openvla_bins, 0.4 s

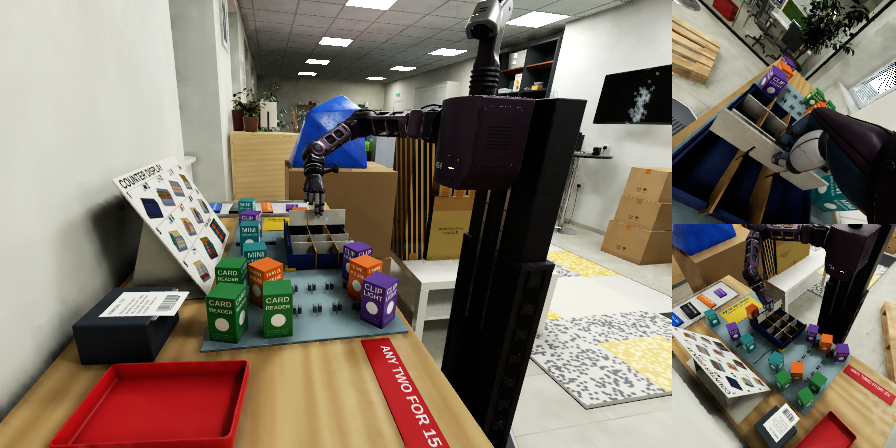R -56 -39 1003, -4 98 21, 13 22 -97, 0, tips 13 33 104, 21 44 106, 5 45 105, -9 36 47, -18 35 42. Base. Camera 386, 4 -95 -30

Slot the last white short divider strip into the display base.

128 136 131 128 129 130 0 128 128 128 128 128 128 128 128 128 128 128 128 128 128 128 128 128 128
